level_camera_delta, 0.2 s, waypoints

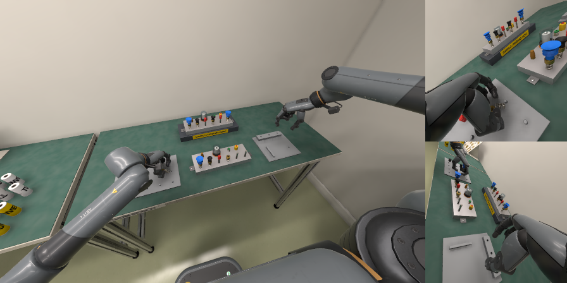R 327 397 504, -4 100 2, -88 -4 48, 29, tips 17 15 123, 26 77 125, 6 44 75, -13 40 67. L -202 516 346, 17 99 -1, -1 -1 -100, 10, tips 17 -28 108, 26 -65 109, 6 -44 75, -13 -40 67. Base. Head -14 45. Camera 537, 0 71 71, 100 0 0

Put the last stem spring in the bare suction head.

R500500500500500500501t500500500i500500500m500500499r500500500 L501510501500500500501t500500500i500500500m500500500r500500500 B500500500
